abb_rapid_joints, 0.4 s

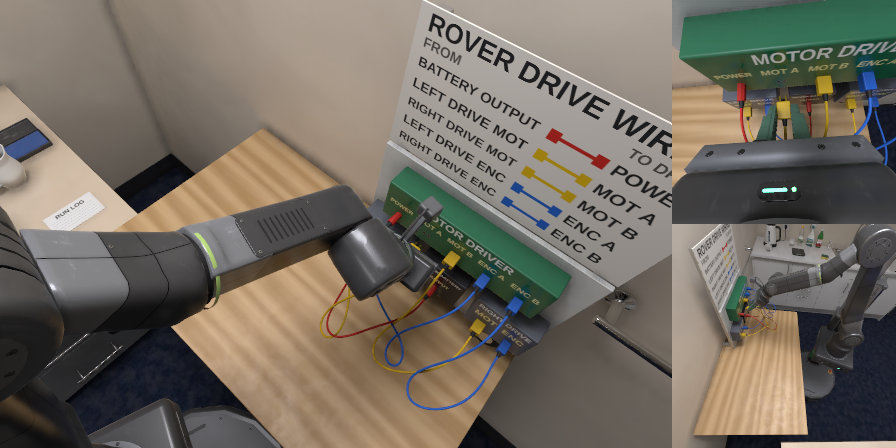R joints 78 28 88 13 25 -18, 142 -591 248, 22 -60 -77, -94 -35 0, 19. Torso joints 452. Camera -67 -296 843, 45 -30 -84, -47 -88 6
MoveAbsJ [78.0,27.9,88.1,12.8,24.9,-17.8], vmax, fine, tool0;
g_MoveTo 18.8;
Set_torso [451.8];

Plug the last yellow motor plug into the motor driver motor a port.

MoveAbsJ [77.8,28.1,87.5,13.1,24.5,-17.9], vmax, fine, tool0;
g_MoveTo 0.0;
